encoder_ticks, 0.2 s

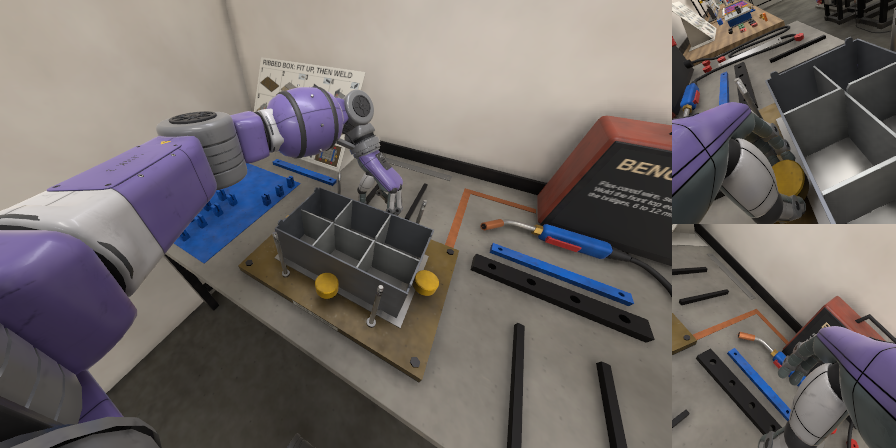R joints 108 67 -48 117 81 -88 30, 491 -250 255, -1 0 -100, 96 29 -1, 63, tips 15 7 124, 23 86 126, 6 86 125, -10 40 66. L joints 110 38 -82 62 121 -85 -65, 550 169 68, -24 1 -97, 1 100 1, 35, tips 15 -20 124, 25 -69 126, 6 -71 126, -10 -43 56. Torso joints 374. Base. Camera 173 42 433, 60 36 -71, 52 -85 0
3280,2806,1504,3382,2967,1043,2385,63,15,7,124,23,86,126,6,86,125,-10,40,66,3303,2475,1113,2751,3421,1084,1313,35,15,-20,124,25,-69,126,6,-71,126,-10,-43,56,374,0,0,2048

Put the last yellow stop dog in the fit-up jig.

3280,2807,1504,3382,2967,1043,2385,63,15,7,124,23,86,126,6,86,125,-10,40,66,3300,2473,1114,2747,3420,1086,1310,20,18,-47,117,22,-55,121,6,-58,121,-10,-42,56,374,0,0,2048
